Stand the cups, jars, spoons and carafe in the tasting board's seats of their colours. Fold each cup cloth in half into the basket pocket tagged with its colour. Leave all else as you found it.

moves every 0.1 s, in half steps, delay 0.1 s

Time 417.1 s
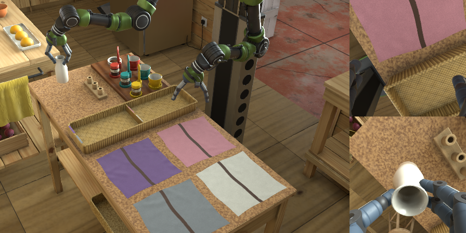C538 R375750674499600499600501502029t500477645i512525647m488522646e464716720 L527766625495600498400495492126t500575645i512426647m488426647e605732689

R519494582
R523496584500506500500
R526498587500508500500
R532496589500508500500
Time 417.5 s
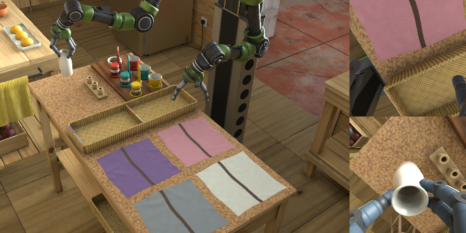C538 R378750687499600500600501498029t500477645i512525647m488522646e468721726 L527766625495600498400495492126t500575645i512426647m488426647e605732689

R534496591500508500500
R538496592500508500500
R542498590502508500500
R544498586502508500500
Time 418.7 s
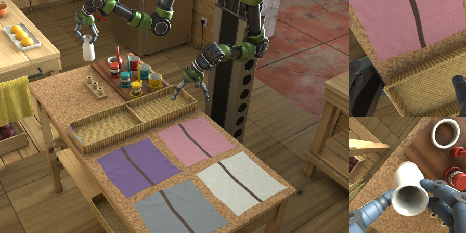C538 R400750725499600500599501488029t500477645i512525647m488522646e491735745 L527766625495600498400495492126t500575645i512426647m488426647e605732689

R578502553
R580504553
R580506551500498500500
R576508547
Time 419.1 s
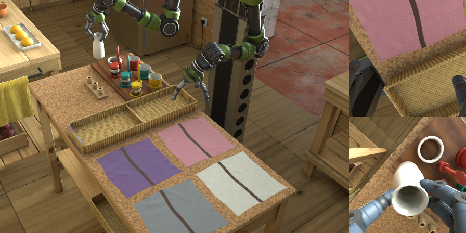C538 R412751733499600500599501488029t500477645i512525647m488522646e502738749 L527766625495600498400495492126t500575645i512426647m488426647e605732689

R571510540
R557510533
R546510524
R533512515
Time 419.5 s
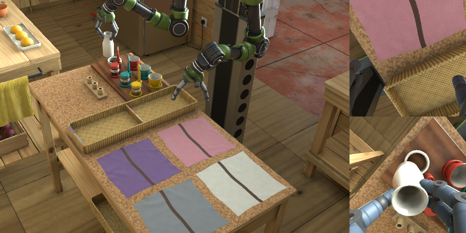C538 R423752740499600500599501489029t500477645i512525647m488521646e515739752 L528766625495600498400495492126t500575645i512426647m488426647e605732689

R523514510
R516516505
R514518503
R510518501
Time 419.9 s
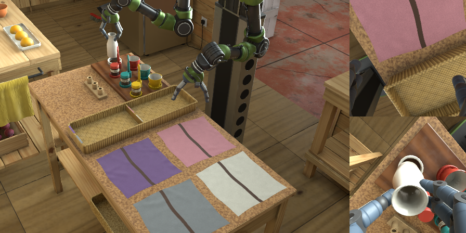C538 R427755742499600500599501489029t500477645i512525647m488521646e520739754 L528766625495600498400495492126t500575645i512426647m488426647e605732689

R508516501
hold
hold
hold
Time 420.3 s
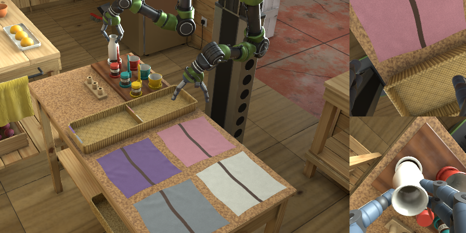C538 R429758742500600500599500489029t500477645i512525647m488521646e523739754 L528766625495600498400495492126t500575645i512426647m488426647e605732689

R502498500
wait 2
Rt500514496i500485495
hold
R502500500
R502504498502500498500
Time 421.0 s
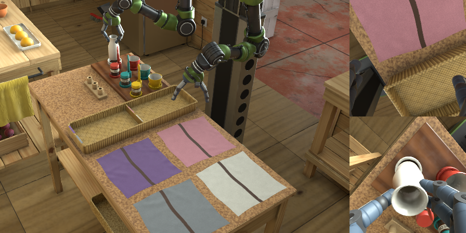C538 R429758742499600500599501489029t500477645i512524646m488521646e523739754 L528766625495600498400495492126t500575645i512426647m488426647e605732689

R502508498
R502510498
R500512498500500498500
R502514498
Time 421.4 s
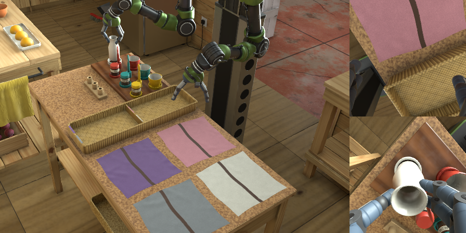C538 R429759742500600501599500489029t500477645i512524646m488521646e523739754 L528766625495600498400495492126t500575645i512426647m488426647e605732689

R500514500
R502516500
R502514502
R502514502
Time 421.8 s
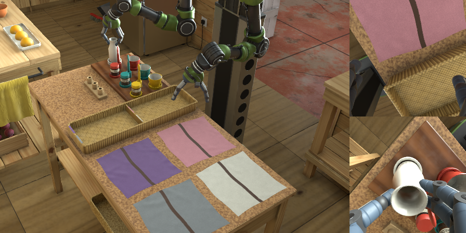C538 R429762741501600501599499489029t500477645i512524646m488521646e524739754 L528766625495600498400495492126t500575645i512426647m488426647e605732689

R502514502
R502512500
R502510500
R502508500
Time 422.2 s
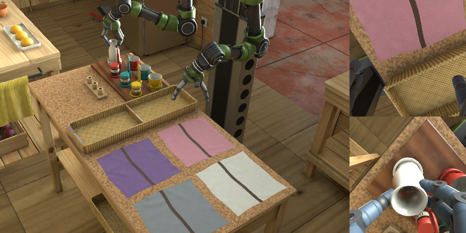C538 R429764742501600501599499489029t500477645i512524646m488521646e525739754 L528766625495600498400495492126t500575645i512426647m488426647e605732689

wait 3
R502502502t500511497i500489497m500492498
Rt500504499i500496499m500497499
Rt500499500i500501500m500501500
Rt500498500i500502500m500502500
Rt500497500i500503500m500503500
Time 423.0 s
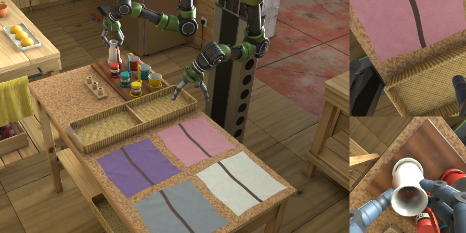C538 R429765742501600501599499489030t500476645i512525646m488522646e525739755 L528766625495600498400495492126t500575645i512426647m488426647e605732689

Rt500496500i500504500m500504500
Rt500487500i500511500m500514500
Rt500489500i500509500
Ri500507500m500509500
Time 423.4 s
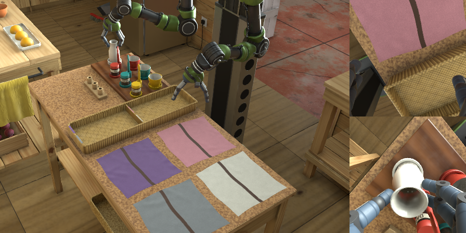C538 R429765742501600501599499489041t500470645i512530646m488527646e525739755 L528766625495600498400495492126t500575645i512426647m488426647e605732689

hold
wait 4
R500500498
hold
hold
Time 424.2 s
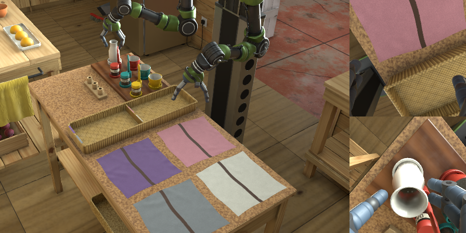C538 R429765742501600501599499489057t500462645i512537646m488536646e525739755 L528766625495600498400495492126t500575645i512426647m488426647e605732689

hold
hold
R502492500
R502482500
R502472500500500502500
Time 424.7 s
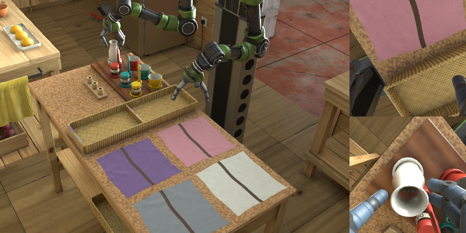C538 R429765741501600501599499489057t500462645i512537646m488536646e525739755 L528766625495600498400495492126t500575645i512426647m488426647e605732689

R502466500
R502464500
R502462500500500502500
R500460500
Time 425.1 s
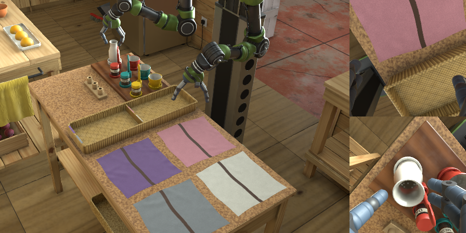C538 R429760741500600500599500489057t500462645i512537646m488536646e524739754 L528766625495600498400495492126t500575645i512426647m488426647e605732689

R500458498
R499456490
R498456478
R498456460
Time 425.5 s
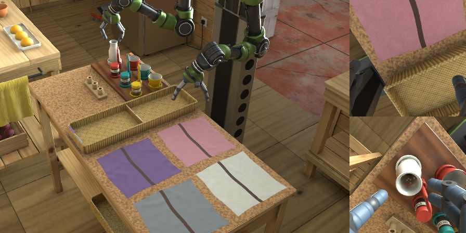C538 R429754741499600500599501489057t500462645i512537646m488536646e521739754 L528766625495600498400495492126t500575645i512426647m488426647e605732689

R497454444
R498460430
R501468422
R505478418498498500500
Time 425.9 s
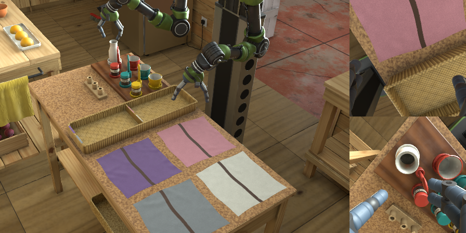C538 R428747732499600501599501489057t500462645i512537646m488536646e514739752 L528766625495600498400495492126t500575645i512426647m488426647e605732689

R510488417498494500500
R516492413498490500500
R522494408500488500500t500501500
R527494402500484500500t500504500i500497500m500497500
